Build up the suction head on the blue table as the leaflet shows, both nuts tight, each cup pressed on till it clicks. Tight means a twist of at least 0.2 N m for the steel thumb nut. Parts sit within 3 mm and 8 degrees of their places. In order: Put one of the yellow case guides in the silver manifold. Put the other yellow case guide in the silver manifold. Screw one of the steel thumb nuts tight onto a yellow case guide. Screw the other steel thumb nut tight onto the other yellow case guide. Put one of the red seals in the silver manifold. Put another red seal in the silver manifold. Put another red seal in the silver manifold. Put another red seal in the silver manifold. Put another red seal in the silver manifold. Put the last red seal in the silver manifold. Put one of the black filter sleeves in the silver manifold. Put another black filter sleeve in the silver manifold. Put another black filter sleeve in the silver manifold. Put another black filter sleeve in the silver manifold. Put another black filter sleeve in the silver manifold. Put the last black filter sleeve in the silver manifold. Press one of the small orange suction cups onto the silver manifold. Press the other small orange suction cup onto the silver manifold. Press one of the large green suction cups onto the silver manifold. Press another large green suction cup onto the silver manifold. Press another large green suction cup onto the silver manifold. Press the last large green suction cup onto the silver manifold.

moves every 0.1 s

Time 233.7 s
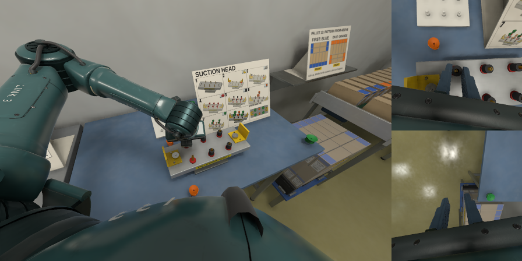C546 R620547291500600501443499582029e632524224 L490592330494587549599500513019e424527323 E515546

hold
hold
L500507500
L500513500
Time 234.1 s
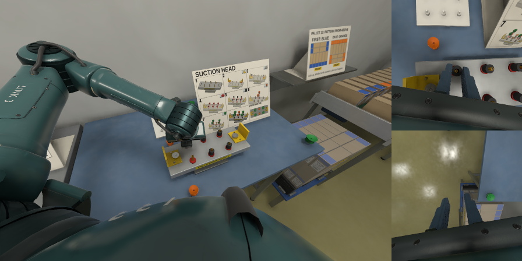C546 R620547291500600501443499582029e632524224 L490594330494587549599500513019e424528324 E515546

L500513500
L500510500
L500506500
L500503500500500500515
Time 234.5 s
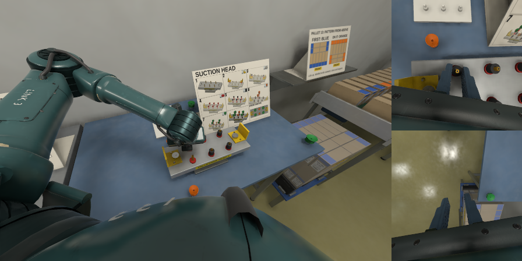C546 R620547291500600501443499582029e632524224 L490598330494587549599500512019e425530324 E515546

L500501500500500500510
hold
hold
hold
hold
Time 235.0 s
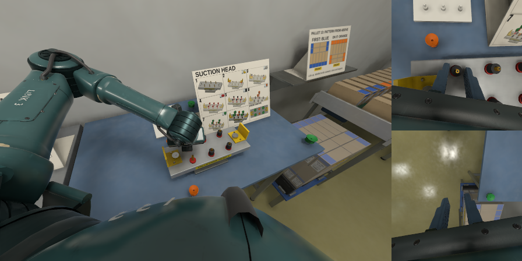C546 R620547291500600501443499582029e632524224 L490599330494587549599500512029e425531324 E515546

L500492495
L501483491e500488500
L500478492499502500500e498483497
L496477498498504501500
